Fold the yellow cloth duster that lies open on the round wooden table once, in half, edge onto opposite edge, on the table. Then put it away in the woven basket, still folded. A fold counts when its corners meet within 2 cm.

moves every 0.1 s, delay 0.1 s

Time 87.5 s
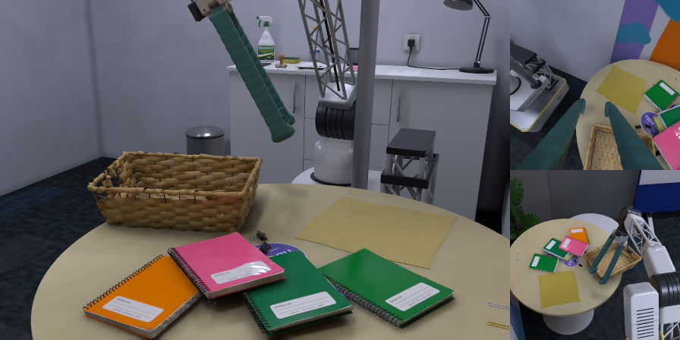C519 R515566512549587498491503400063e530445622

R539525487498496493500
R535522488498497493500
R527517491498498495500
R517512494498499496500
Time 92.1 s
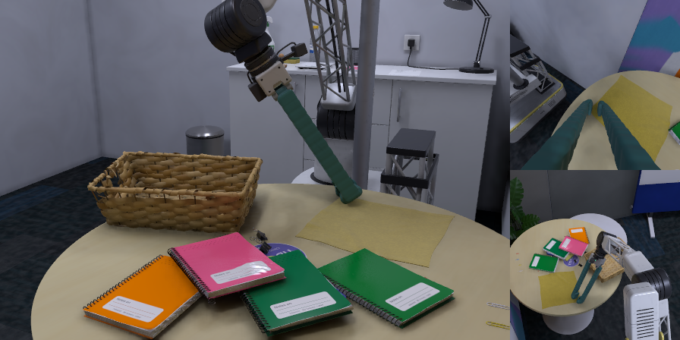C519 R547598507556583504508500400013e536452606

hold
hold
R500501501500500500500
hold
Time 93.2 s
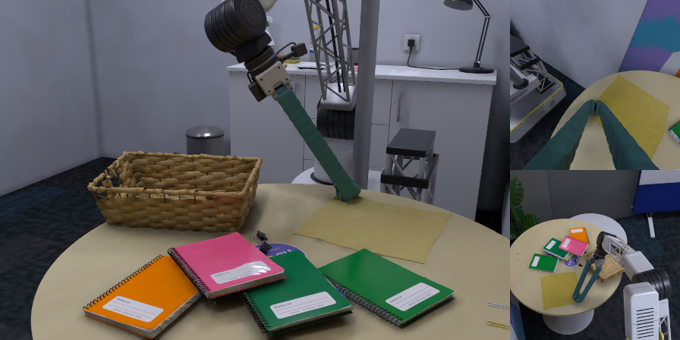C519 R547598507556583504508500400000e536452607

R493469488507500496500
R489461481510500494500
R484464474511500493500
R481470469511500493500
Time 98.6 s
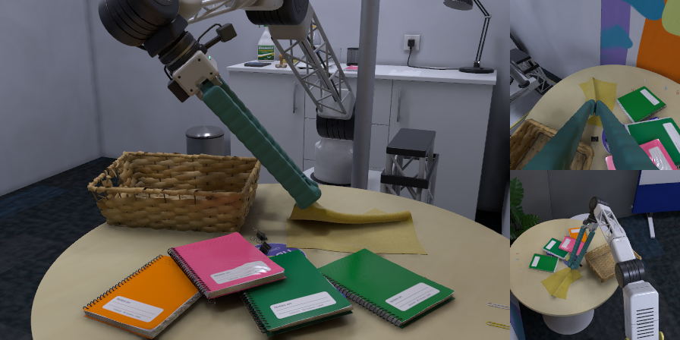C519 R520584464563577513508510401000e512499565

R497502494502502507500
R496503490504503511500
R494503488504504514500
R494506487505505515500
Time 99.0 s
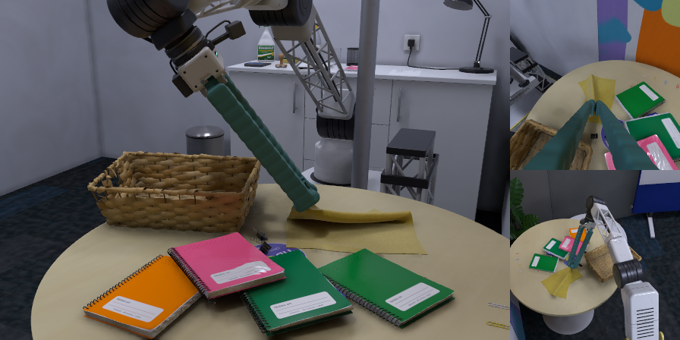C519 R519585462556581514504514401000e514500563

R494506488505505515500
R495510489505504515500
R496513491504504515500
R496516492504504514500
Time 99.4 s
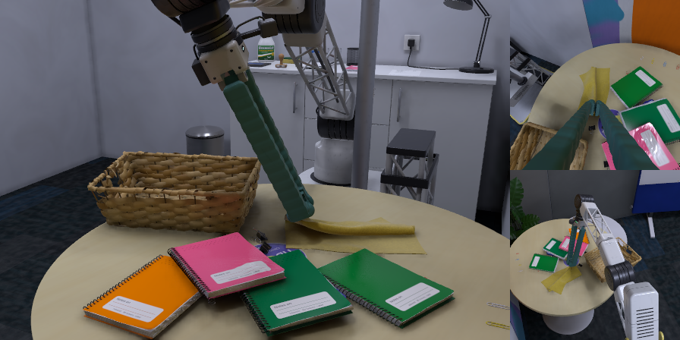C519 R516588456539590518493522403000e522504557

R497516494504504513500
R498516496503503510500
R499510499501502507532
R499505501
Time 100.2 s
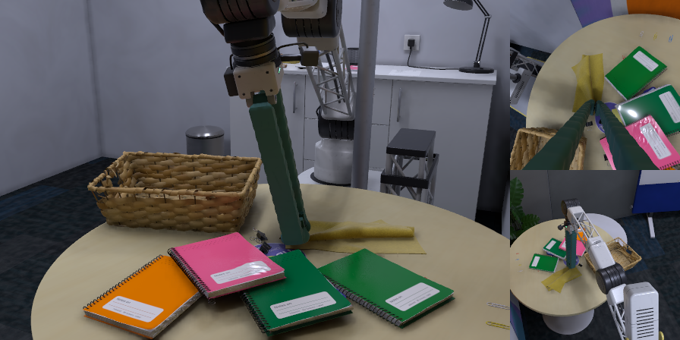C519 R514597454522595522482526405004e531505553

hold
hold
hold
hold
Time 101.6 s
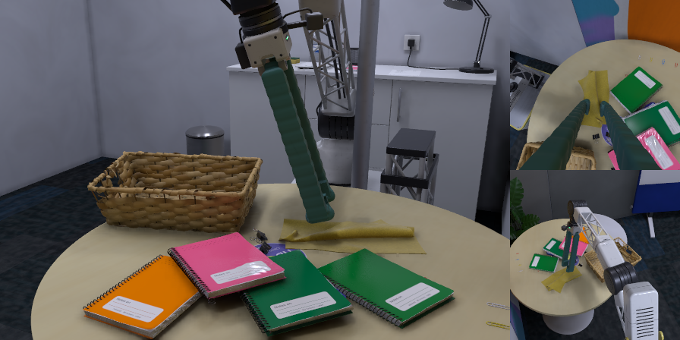C519 R527586460533594510483516403035e535481571

R542501520490502490500
R543500522489503490500
R543505521490503490500
R536511519491502491500
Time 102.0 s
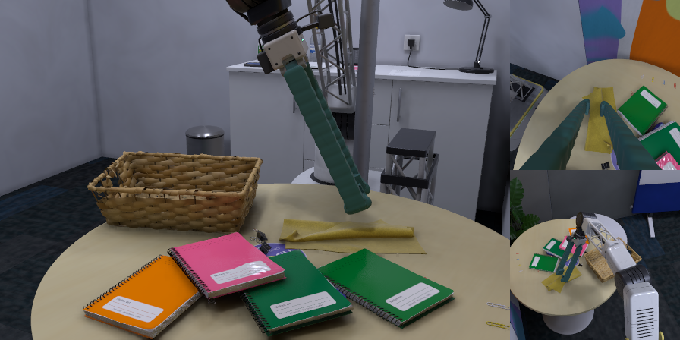C519 R545587467546589495481504402035e540462590

R529518515493501493500
R519518509496501495500
R510514505498500498500
R503508502499500499500
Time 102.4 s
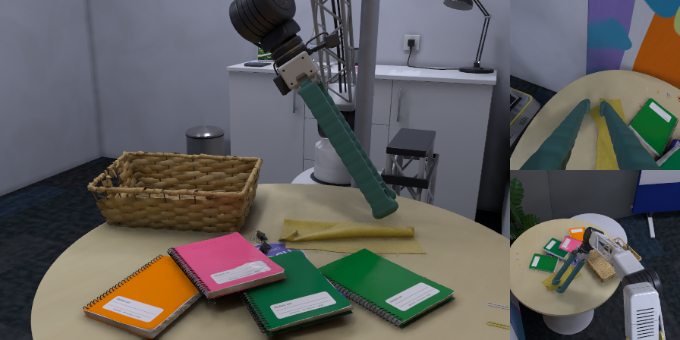C519 R558593474555582484479496402035e542454600

hold
R500500500
hold
hold
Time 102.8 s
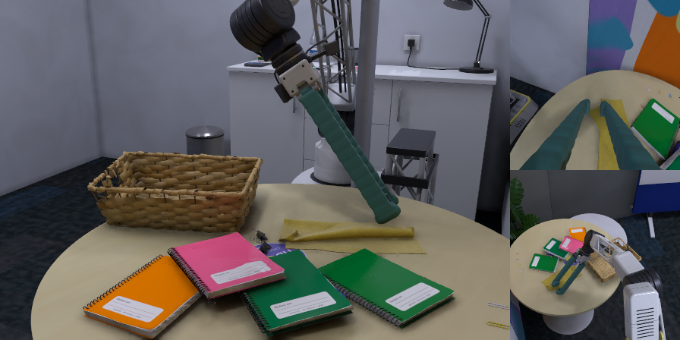C519 R559595474555582484479495402035e542454600

R500502500
R500504500
R500505500
R500505501
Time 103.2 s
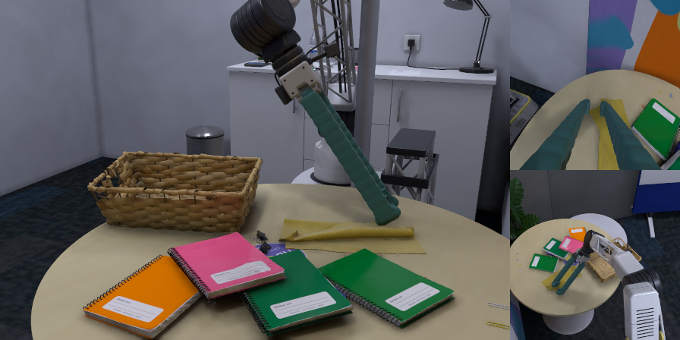C519 R559596474555582484479495402035e542455600

R500506501
R500506500
R500506500
R500500500
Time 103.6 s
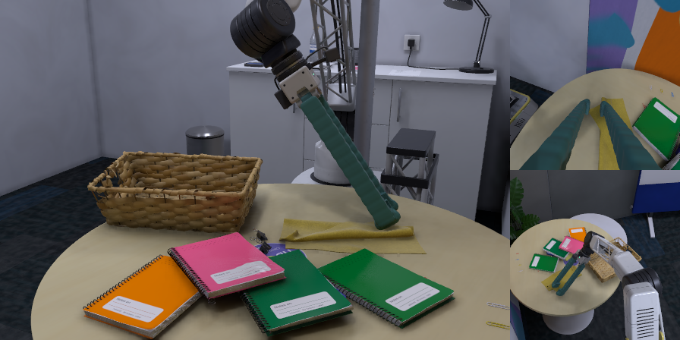C519 R559598474555582484479495402035e541455599

hold
hold
hold
hold
hold
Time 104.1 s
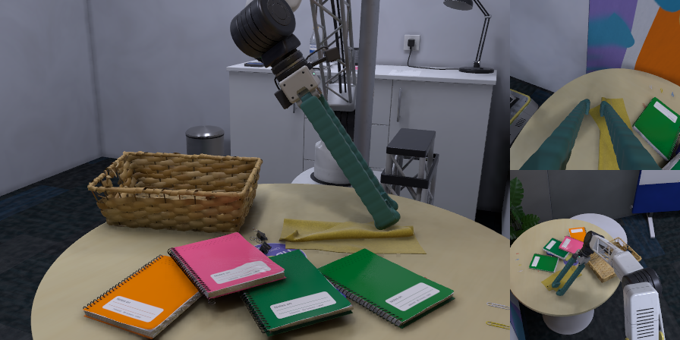C519 R559598474555582484479495402035e542455599

R500501501
R500502501500500500490
R500502500500500500490
R500502500500500500490
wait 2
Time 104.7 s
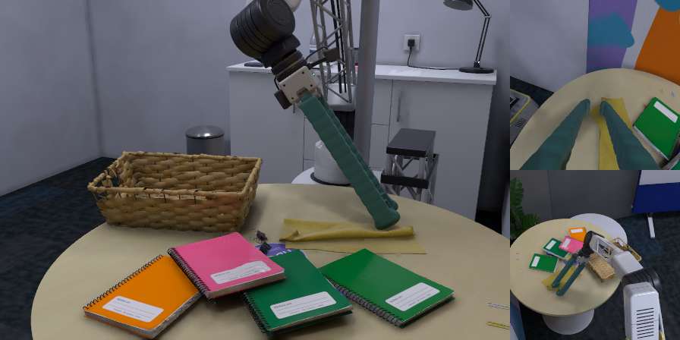C519 R559598474555582484479496402034e541455599

R500502500499500500490
R500502500499500500490
R500502500500500500490
R501502500500500500492
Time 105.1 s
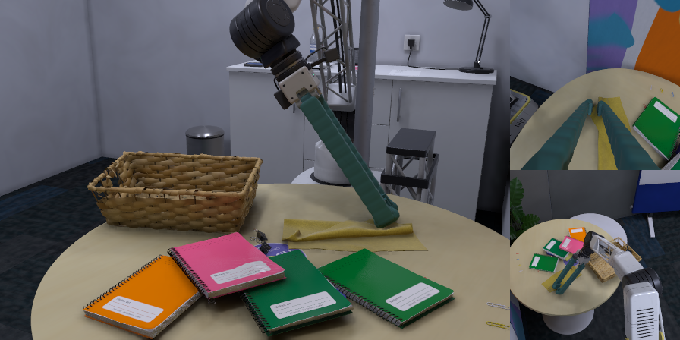C519 R559598474555582484479495402012e541455599

R501501500500500500494
hold
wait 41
R500500500
hold
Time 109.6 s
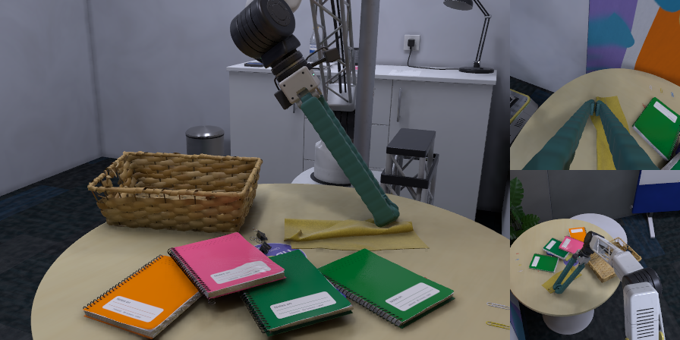C519 R559598474555582484479495402002e541455599

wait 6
R500500500500500500506
hold
R500500500500500500495
hold
hold
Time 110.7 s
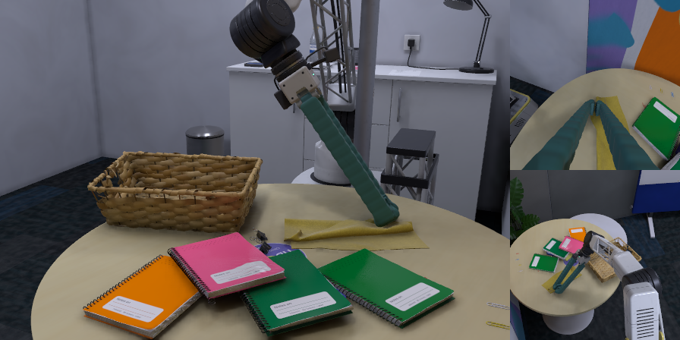C519 R559598474555582484479495402004e541455599

hold
hold
hold
hold
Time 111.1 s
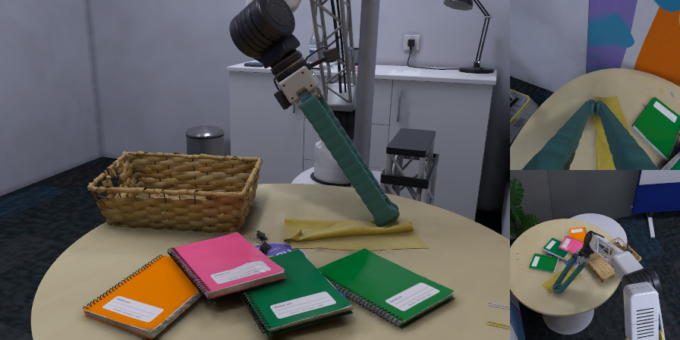C519 R559598474555582484479495402001e541455599

hold
hold
hold
hold
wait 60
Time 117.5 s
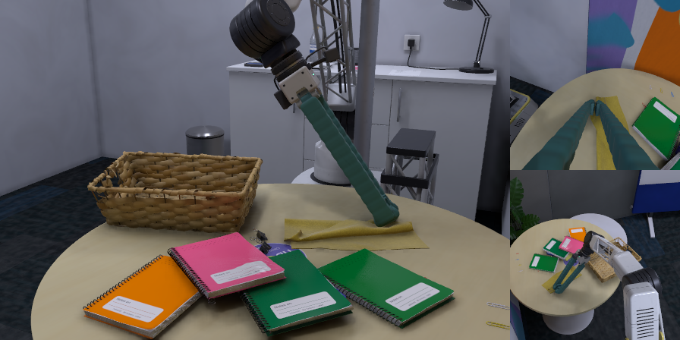C519 R559598474555582484479495402001e541455599

hold
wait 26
R502496498
R503491494501500501500
R505484487502500502500
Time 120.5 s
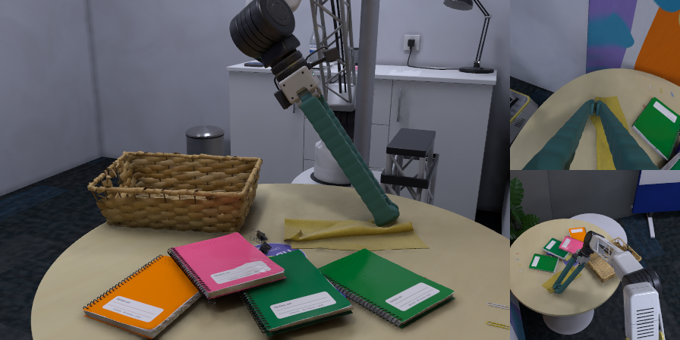C519 R559598473555582484479495402001e541455599

R508481481504500502500
R508484479506500503500
R507489481507500503500
R506494487505500502500
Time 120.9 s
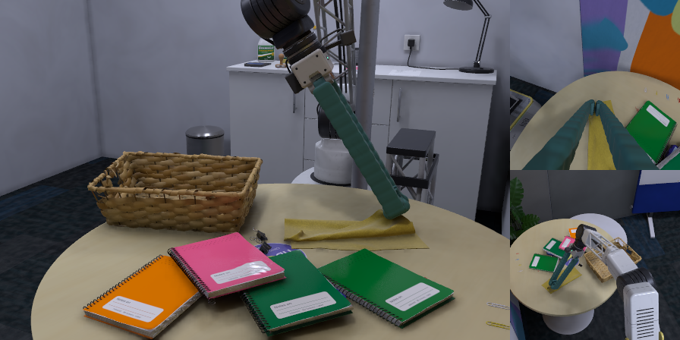C519 R562591466552585489479501402001e545459593

R503496492503500501500
R502498496
hold
hold
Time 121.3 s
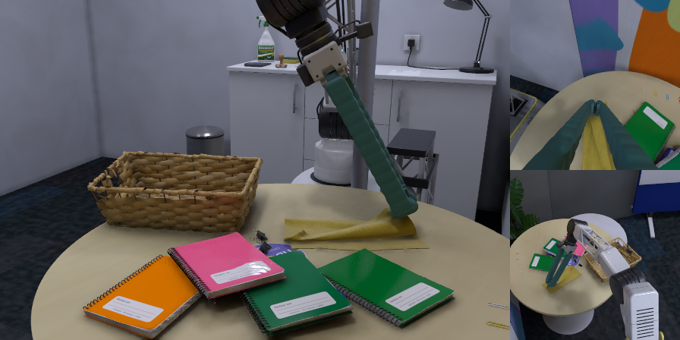C519 R563589462549587495479506402001e546463587

hold
hold
hold
R501499500
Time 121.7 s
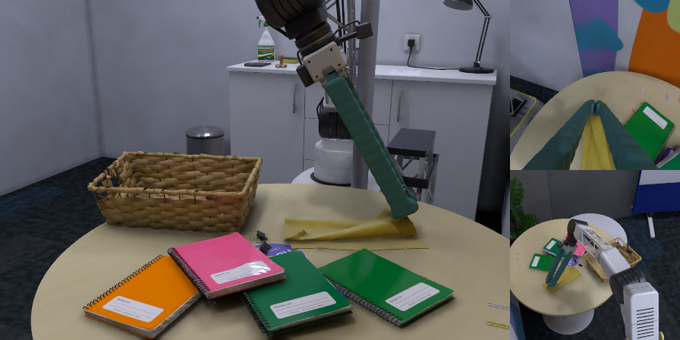C519 R563589462550587494479506402001e546463587

hold
hold
hold
hold
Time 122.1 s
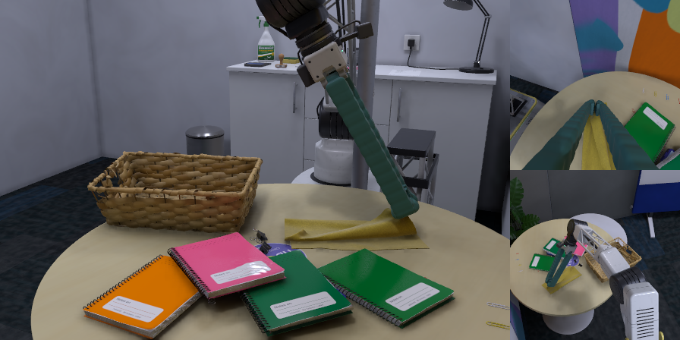C519 R564589462550587494479506402001e546463587

hold
hold
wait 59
R502500496501497499500
R504501492502494497500
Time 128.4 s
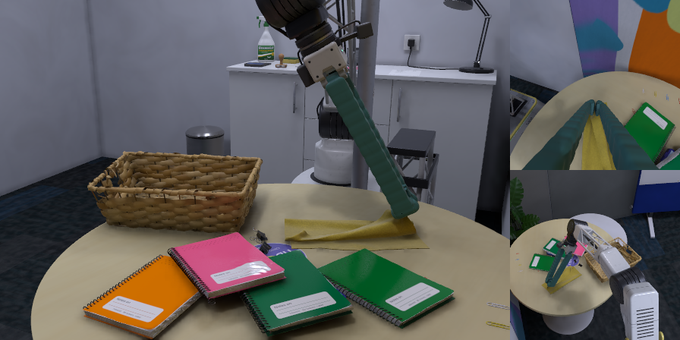C519 R564589462550586495479506402001e546463587

R507504487504491495500
R508503485504489493500
R508506485504488492500
R507507487504488491500
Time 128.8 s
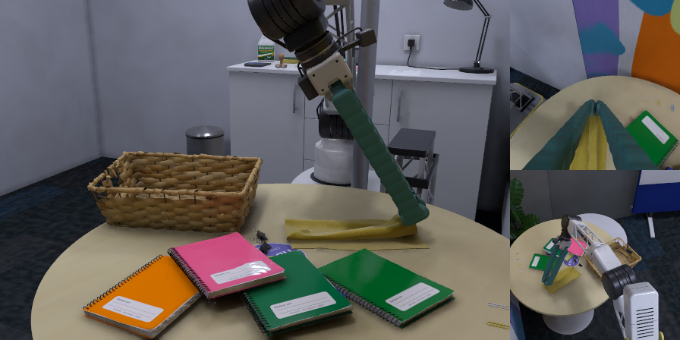C519 R566590456555583506494511401001e543475574

R506511489504488491500
R504513492503489492500
R503511495503492494500
R501509498503495497525
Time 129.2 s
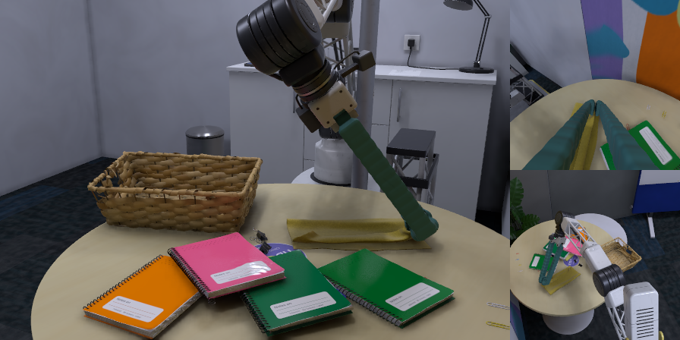C519 R568594451561577519511516402001e539497556

hold
R500502501
hold
hold
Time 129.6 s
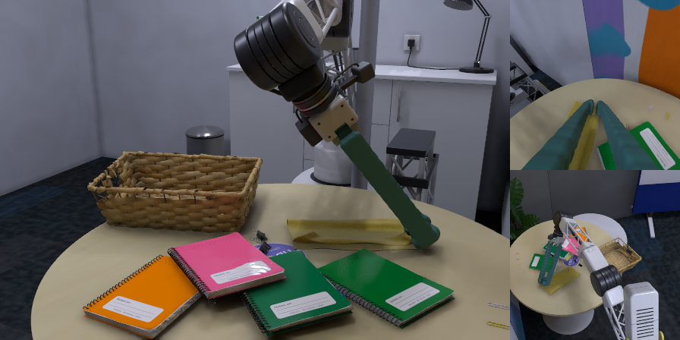C519 R568596451561576523515518403013e538505551

hold
R500498500
R500492500
R499485502
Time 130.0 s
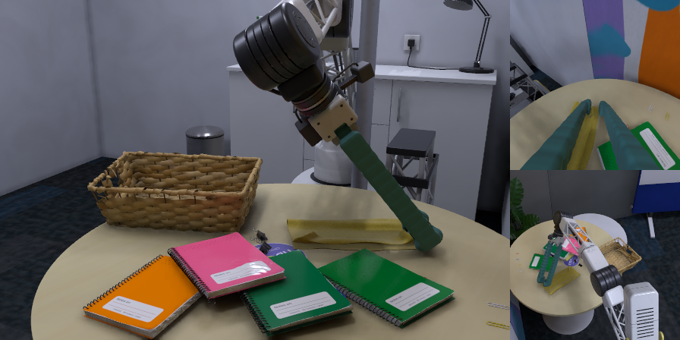C519 R568596451561576523515518403027e538505551

R494478508
R487476514
R481483519
R480492520
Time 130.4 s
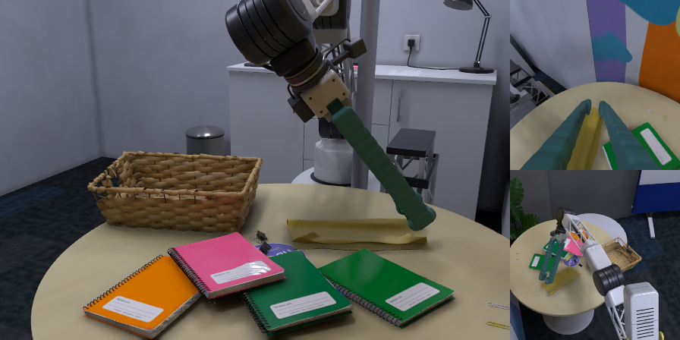C519 R565587455561576522514517403027e537501554

R485496516
R490498510
R495498505
R499499502
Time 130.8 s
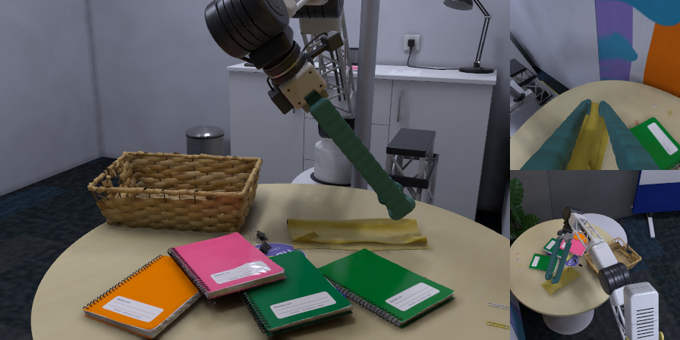C519 R559586461562575522514517403027e533495559

hold
hold
R493499502500500503500
R483499504500501507500
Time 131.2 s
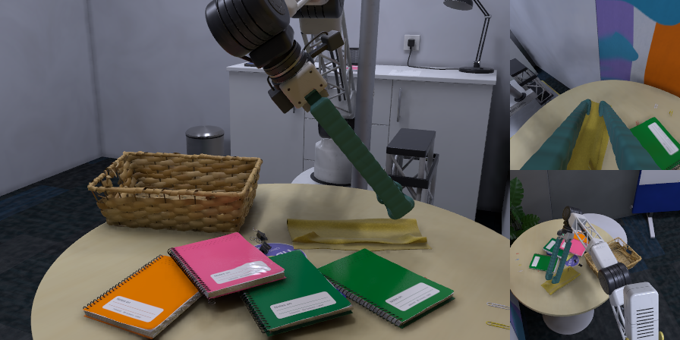C519 R558586461561576523515518403027e533495559

R471499506499502512500
R462500507498503516500
R458499509498503518500
R457499509499503519500
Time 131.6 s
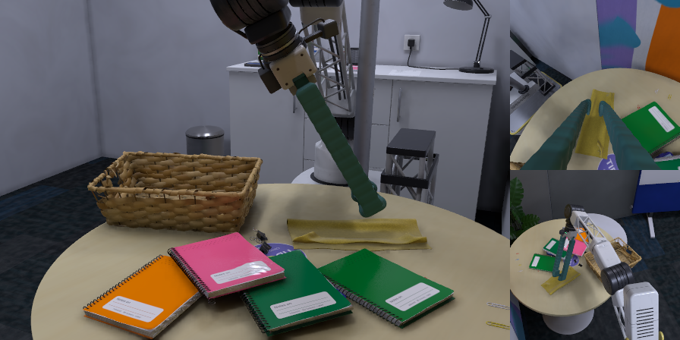C519 R545586464548585520508519402027e534489564

R457500509499503520500
R457502508499503520500
R461512506499502518500
R467525504499502515500
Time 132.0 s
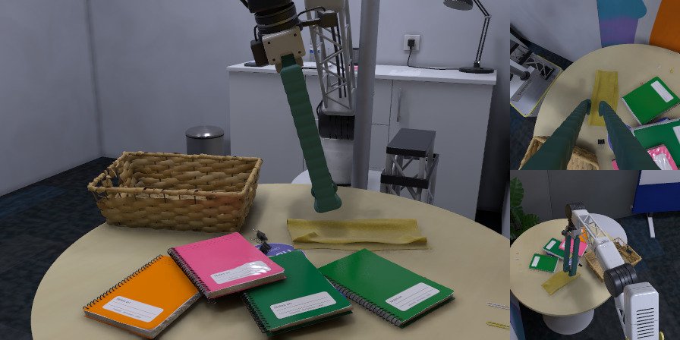C519 R527587468526595517498519402027e538479571

R480526502499501510500
R492520499499500506500
R498512493
R498504487
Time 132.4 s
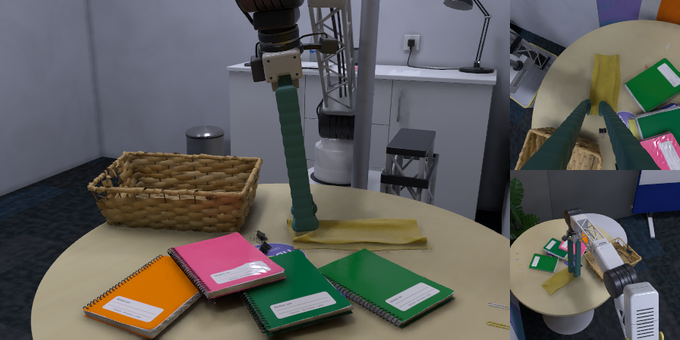C519 R520597468516597517495518402027e540477573

R497500483
R498500482
R498501483
R498501484
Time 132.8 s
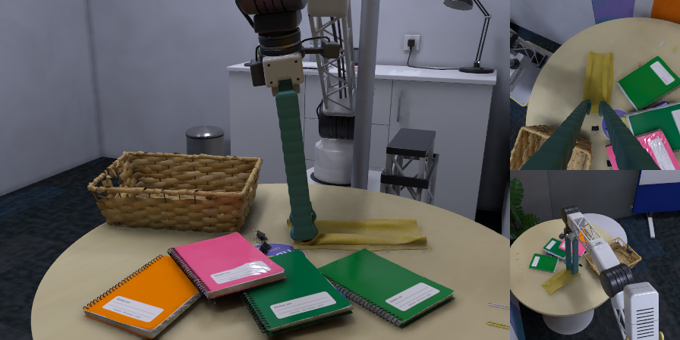C519 R518597461515597517495518402027e539483567

R498500486
R498501488
R499501493
R500503497
